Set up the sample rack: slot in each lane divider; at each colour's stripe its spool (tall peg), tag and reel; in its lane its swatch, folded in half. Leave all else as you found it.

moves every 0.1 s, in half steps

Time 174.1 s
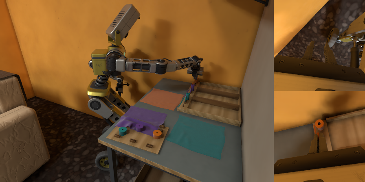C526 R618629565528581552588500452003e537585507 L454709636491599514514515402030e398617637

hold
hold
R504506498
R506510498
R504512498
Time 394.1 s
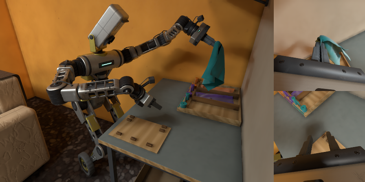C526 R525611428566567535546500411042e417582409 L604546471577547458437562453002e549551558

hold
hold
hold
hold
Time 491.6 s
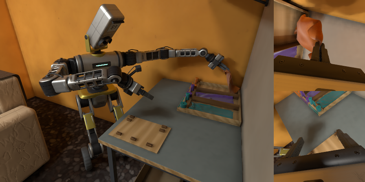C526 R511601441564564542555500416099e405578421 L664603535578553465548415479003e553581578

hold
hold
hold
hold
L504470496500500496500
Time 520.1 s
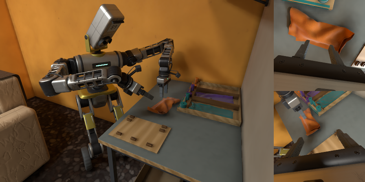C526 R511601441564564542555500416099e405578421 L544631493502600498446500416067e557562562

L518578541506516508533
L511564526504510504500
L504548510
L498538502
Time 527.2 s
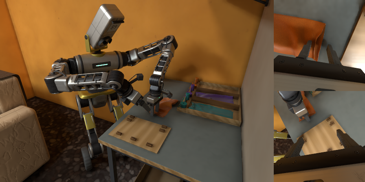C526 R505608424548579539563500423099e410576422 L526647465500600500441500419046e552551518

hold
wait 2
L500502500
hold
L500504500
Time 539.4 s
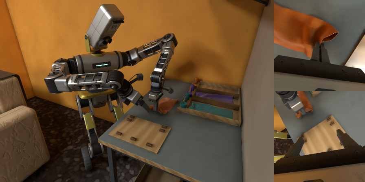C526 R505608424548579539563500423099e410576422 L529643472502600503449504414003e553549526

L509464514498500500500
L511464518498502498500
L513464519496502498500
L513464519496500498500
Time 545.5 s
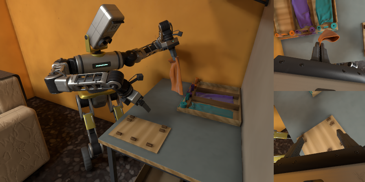C526 R505608424547579539563500423099e410576422 L564576514537591481424518438003e546564586

L559468524511528482500e461460534
L557468522511526482500e461462528
L561468524511526480500e461464524
L565466527511528480500e473478519
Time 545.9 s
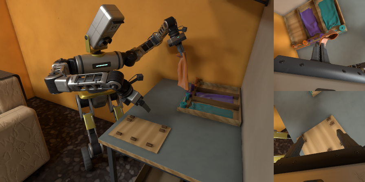C526 R505608424547579539563500423099e410576422 L577569520545587480417533456003e538556592

L563464529511528480500e488494512
L561470526511526480500
L565482523511522478500
L571494519513520477500
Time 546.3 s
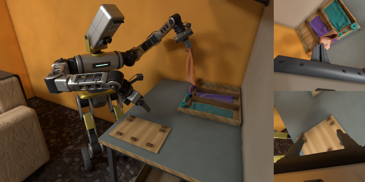C526 R505608424548579539563500423099e410576422 L591563525553582478416548475003e537557593

L573498517513518477500
L571498515513516475500
L571498515513516475500
L571498515513516475500
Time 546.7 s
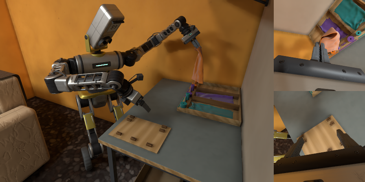C526 R505608424548579539563500423099e410576422 L606563529564574478423564491003e538559593

L571500517513516477500
L569500519513516477500
L569500521513516475500
L569500519511516474500
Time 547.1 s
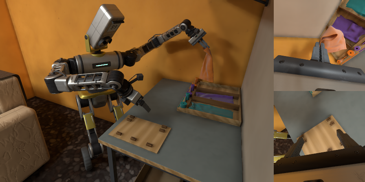C526 R505608424548579539563500423099e410576422 L622563533573564476436576507003e539562593

L568504509509512478500
L568508499505506482500
L566510495501502484500
L564510497501502484500
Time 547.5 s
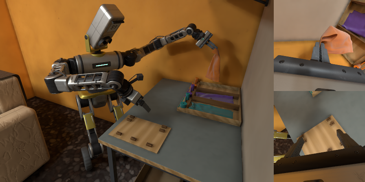C526 R505608424548579539563500423099e410576422 L636564534580554474447584514003e543565590

L562512497503502484500
L564514495503502484500
L566514495501502484500
L568512493501502484500
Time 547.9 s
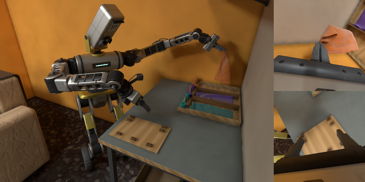C526 R505608424548579539563500423099e410576422 L650567533585545473458589517003e548569585

L568508493501502482500
L566510493501504482500
L560520490497502484500
L557532488493500486500
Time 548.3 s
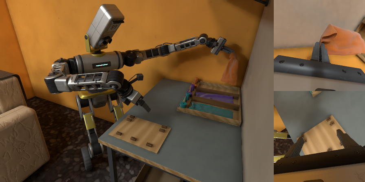C526 R505608424548579539563500423099e410576422 L665570532589535471469593517003e554576576

L557534484493500486500
L555528486493498486500
L534518489
hold
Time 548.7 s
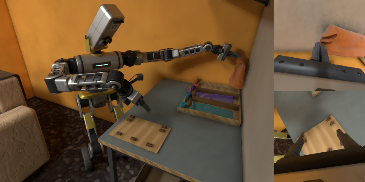C526 R505608424547579539563500423099e410576422 L675577529592526471477596513003e558582566

L500496500498500498500
hold
L500500500
hold
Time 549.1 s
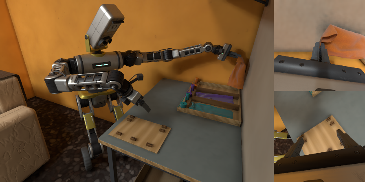C526 R505608424548579539563500423099e410576422 L675576529592525470478597512003e558582566

hold
hold
L510506496
L520512491498502498500
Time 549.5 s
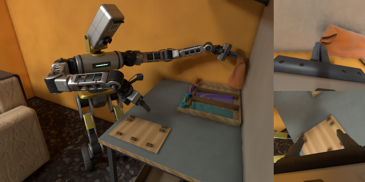C526 R505608424548579539563500423099e410576422 L676576529592525470478597512003e559583565

L525516487
L524514489498500496500
L522512489498500496500
L521510487
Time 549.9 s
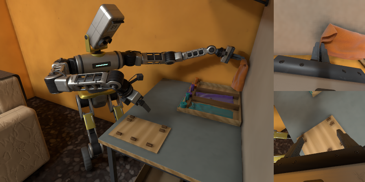C526 R505608424548579539563500423099e410576422 L681580526592522469480597511003e561584555

L512506490
hold
L502500502
hold
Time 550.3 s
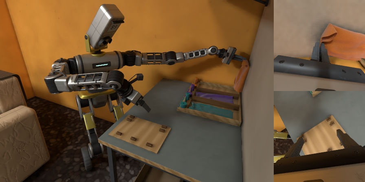C526 R505608424548579539563500423099e410576422 L683581525592522469480597511003e562583550

hold
hold
hold
L500500500500502500500
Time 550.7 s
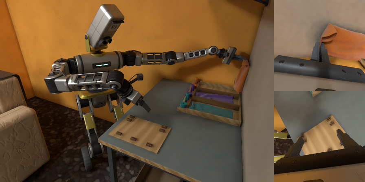C526 R505608424548579539563500423099e410576422 L683580525592522469480597511003e562583550

hold
hold
hold
hold
L498512500
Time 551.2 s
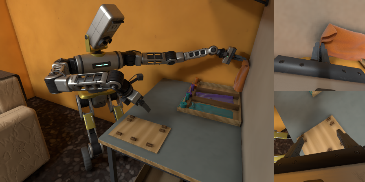C526 R505608424548579539563500423099e410576422 L683580525592522468480597511003e562583550

L496524502
L498532502
L498532498
L494536500
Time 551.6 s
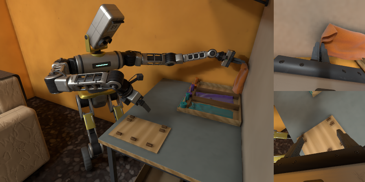C526 R505608424548579539563500423099e410576422 L682587525592522468480597511003e561586553

L490538508502500502500
L479536515504500506500
L469530517504500508500
L465526517506500510500
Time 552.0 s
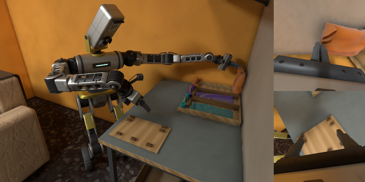C526 R505608424548579539563500423099e410576422 L678594528592526469477596513003e559587564

L465524515506500512500
L469524515506500512500
L471524517507502514500
L471524517507502516500
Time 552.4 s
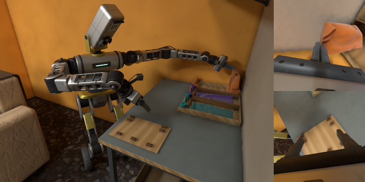C526 R505608424548579539563500423099e410576422 L671599531589535470469593517003e555577573

L471526517509500516500
L469526515509500516500
L469526513509500516500
L469526515509500516500
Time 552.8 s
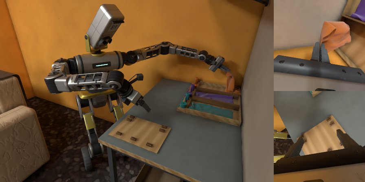C526 R505608424548579539563500423099e410576422 L665605534584547473458588523003e553570577

L469526515509500516500
L469526517509500516500
L469526517509500516500
L471528517509500518500
